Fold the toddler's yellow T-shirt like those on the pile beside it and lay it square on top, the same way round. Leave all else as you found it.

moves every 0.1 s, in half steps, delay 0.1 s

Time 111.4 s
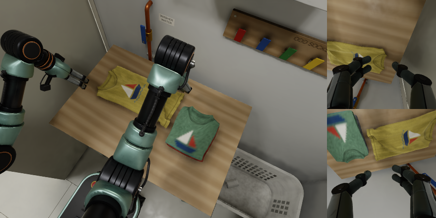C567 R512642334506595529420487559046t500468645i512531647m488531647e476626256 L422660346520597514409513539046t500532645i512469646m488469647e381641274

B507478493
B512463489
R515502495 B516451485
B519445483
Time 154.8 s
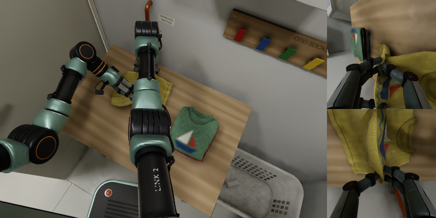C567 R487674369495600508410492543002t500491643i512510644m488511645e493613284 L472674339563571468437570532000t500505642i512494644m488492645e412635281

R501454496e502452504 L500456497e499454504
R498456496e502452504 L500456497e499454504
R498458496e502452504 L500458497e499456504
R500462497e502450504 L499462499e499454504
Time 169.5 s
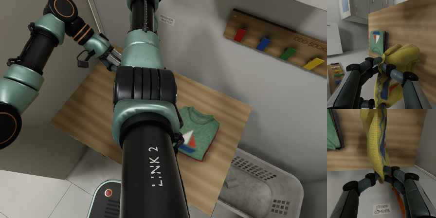C567 R487636369495600508410492544002t500491643i512510644m488511645e493573284 L472636339563571469437570532000t500505642i512494644m488492645e412595281

R499496501502510504500 L488496508510508504500
R501498501502512504500 L486496509513510504500
R500498500502514507500 L484494512514512505500
R500496503502514507500 L482494514517512505500
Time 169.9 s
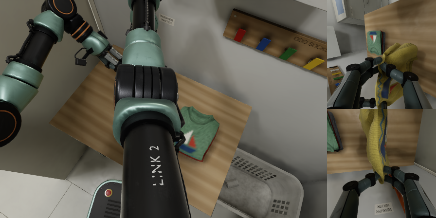C567 R487635370493599509414489551002t500491643i512510644m488511645e494573285 L469636341559575470438566542000t500505642i512494644m488492645e411595282

R500496503502516507500 L481496515519514506500
R500494503502518507500 L479496516520514508500
R499496501500518508500 L478494518520516508500
R499496501502520510500 L480494519521516506500
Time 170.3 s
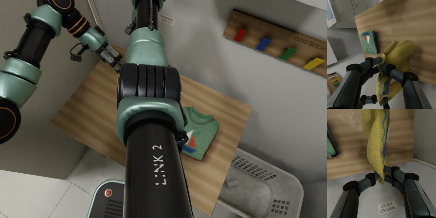C567 R487635372488599511422484560002t500491643i512509644m488511645e495572285 L465635345553581475440556556000t500505642i512494644m488492645e411594283

R500496503502522510500 L477494522523518507500
R497496503503522508500 L477494522523518507500
R497494503503522508500 L477494522523518507500
R496494502502522510500 L477494522524518509500
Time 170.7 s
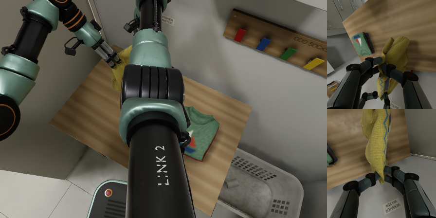C567 R486635373484598515433478571001t500492643i512509644m488511645e496574284 L461635350546587482446544572000t500505642i512494644m488492645e411593284

R496494502502522510500 L476494524524518509500
R494496500502522510500 L477494525524518509500
R496496499502522510500 L477494528524520509500
R496496499502522510500 L478494526526520507500
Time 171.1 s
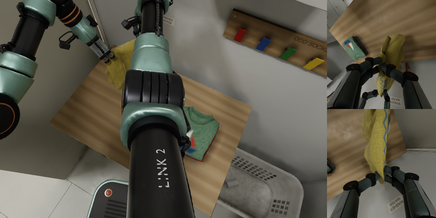C567 R485634374480596519447473580001t500492642i512509644m488511645e496576283 L455634356539592492454527585000t500505642i512494644m488492645e411593285

R494496500503524511500 L478496526526518507500
R492496500502524510500 L480496525524518509500
R493496499502522510500i500482491 L480494525524518509500
R492494500502522510500 L481494526523518507500
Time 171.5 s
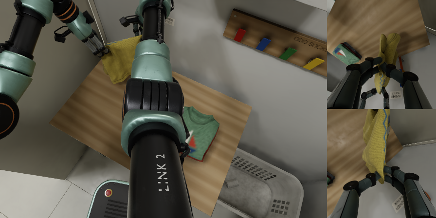C567 R484634375477594524463469588001t500492642i512509644m488510645e496579281 L451634363534594504466509594000t500505642i512494644m488492645e410593285

R493496499502520510500 L483496525523518507500
R490496499502520510500 L484496523523518507500
R491496498503520508500 L485496522521516506500
R491496498502518507500 L485496522519514506500
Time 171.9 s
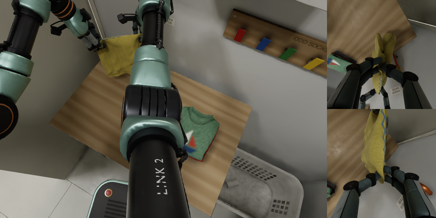C567 R482633376474592529479466592000t500492642i512509644m488510645e495582278 L448633369530594515478492597000t500505642i512494644m488492645e409594284

R491496498502516507500m500481491 L487494520519514506500
R490496499502516507500 L488496519519514506500
R491498498502514507500 L489496517517512505500
R494496497500514506500 L491496516514510505500
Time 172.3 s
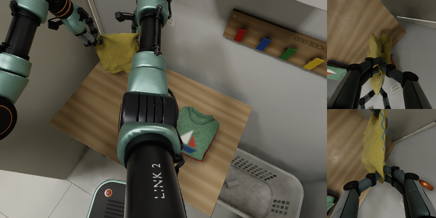C567 R480633376473591533492464593000t500492642i512509644m488510645e493584277 L445633374528593524488478597000t500505642i512494644m488492645e409594284

R494496497500512506500 L492496512513508504500
R494496497502510504500 L495498509510508504500
L496498504
L499496501503502500500
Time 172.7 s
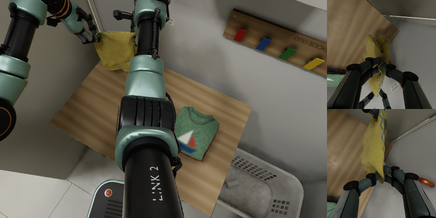C567 R479633376473589536500463593000t500492642i512509644m488510645e492585275 L444632377527591530495471595000t500505642i512494644m488492645e408595284

hold
hold
hold
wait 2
B498499497
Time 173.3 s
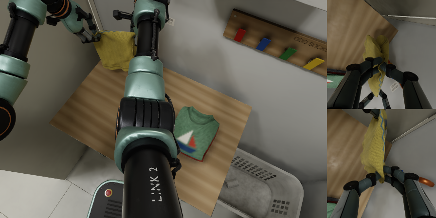C567 R479633377473589536500463593000t500492642i512509644m488510645e492585276 L443632377528591530495470595000t500505642i512494644m488492645e408595283

B494497486
B487494471
B479491455
B473489444
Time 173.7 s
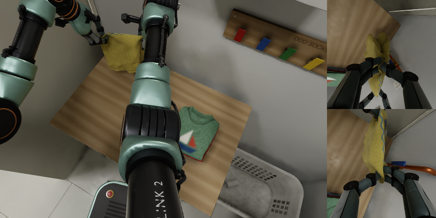C567 R492633369476590537507463593000t500493642i512509644m488510645e498585266 L457633372530591527502471596000t500505642i512494644m488492645e415595280

Ri500482491 B469488434
B466487427
B464486424
B464486425
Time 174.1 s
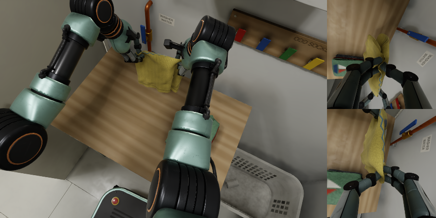C567 R526633339484589542526463589000t500493642i512509644m488509645e510585238 L492632350535591521522470593000t500505642i512494644m488492645e431595269

B468488433
B472489439
B478491451
B484494465
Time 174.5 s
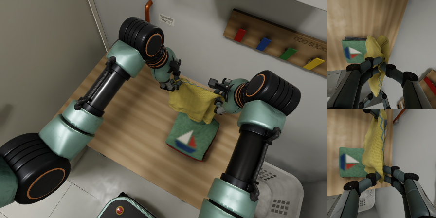C567 R549633309491589544541463583000t500493642i512509644m488509645e517585214 L517632326538591515538470588000t500505642i512494644m488492645e444595258

B492497483
hold
hold
hold
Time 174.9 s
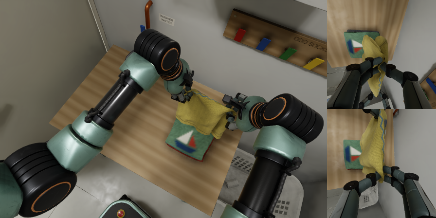C567 R552633305493589544543463582000t500493642i512509644m488509645e517584209 L521632322539591514540470587000t500505642i512494644m488492645e446595256

hold
hold
hold
hold
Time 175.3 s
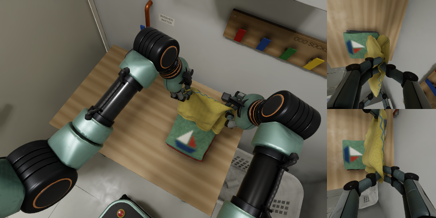C567 R552633305493589544543463582000t500493642i512509644m488509645e517585209 L521632322539591514540470587000t500505642i512494644m488492645e446595256

hold
hold
hold
hold
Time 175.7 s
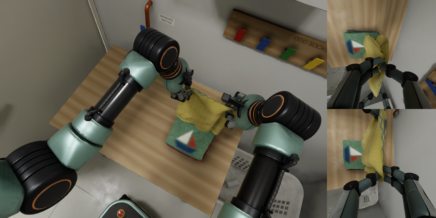C567 R552633305493589544543463582000t500493642i512509644m488509645e517585209 L521632322539591514540470587000t500505642i512494644m488492645e446595256

hold
hold
hold
hold
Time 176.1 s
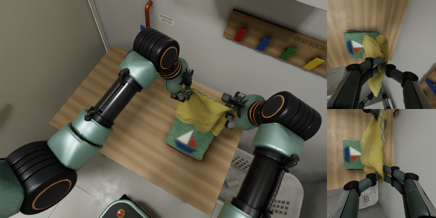C567 R552633305493589544543463582000t500493642i512509644m488509645e517585209 L521632322539591514540470587000t500505642i512494644m488492645e446595256

hold
hold
hold
hold
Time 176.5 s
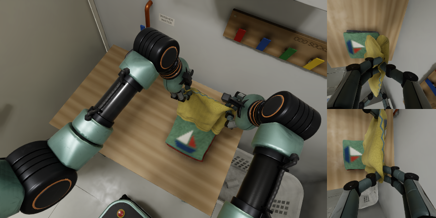C567 R552633305493589544543463582000t500493642i512509644m488509645e517585209 L521632322539591514540470587000t500505642i512494644m488492645e446595256

hold
hold
hold
hold
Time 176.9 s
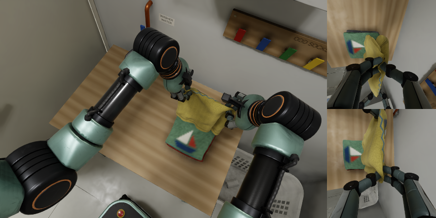C567 R552633305493589544543463582000t500493642i512509644m488509645e517585209 L521632322539591514540470587000t500505642i512494644m488492645e446595256

hold
R505500507507502495500 L506500508507498498500
R511504518512502490500 L514504518514498499500
R515508522515502487500 L517506523517496499500
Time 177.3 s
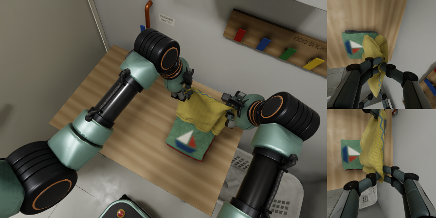C567 R554634308497587549542457580000t500493642i512509644m488509645e516585209 L523633325539590519539465585000t500505642i512494644m488492645e446595255

R515508522515502487500 L517506523517496499500
R515508522518502486500 L517508523518496498500
R514508523518502486500 L517506523518496498500
R515506522516504488500 L515506522518496498500
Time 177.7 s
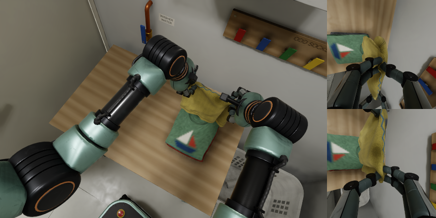C567 R557636313505582557539446574000t500493642i512509644m488509645e516586209 L526635330539587530536456582000t500505642i512494644m488492645e448594255

R515506522515504487500i500482491 L515506522518496498500
R512510519514504488500 L512512519515496498500
R508514515511502491500 L509514517513498498500
R508516515508502491500 L508516515513498498500
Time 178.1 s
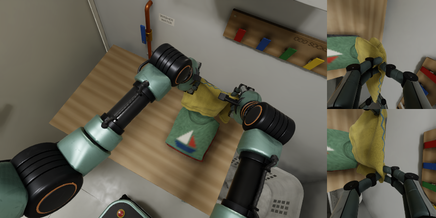C567 R560638317512576564536436568000t500493642i512509644m488509645e516585209 L529638335539583540534447577000t500505642i512494644m488492645e449593255

R508516515509504490500 L506516514513498498500
R506516514509504490500 L508516512513498498500
R505518513510504493500t500521487 L508516512511498497500
R503514506507502495500 L505514507507500498500
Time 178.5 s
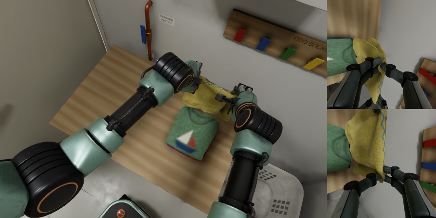C567 R562642321519571568533430563000t500493642i512509644m488509645e517583211 L531641338540579547532440573000t500505642i512494644m488492645e450592255

R501514499504502496500 L500514503504500498500
R498514496 L499514499
R496516496503500497500 L496516496
R497514494503500497500 L497516497503500500500
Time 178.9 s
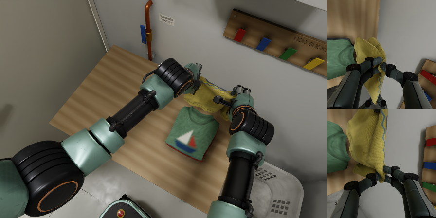C567 R562646322521569570532428561000t500493642i512509644m488509645e518582211 L531645339541577549532438572000t500505642i512494644m488492645e450592255

R498514493503502497500 L497516497
R498508496
hold
R498496496
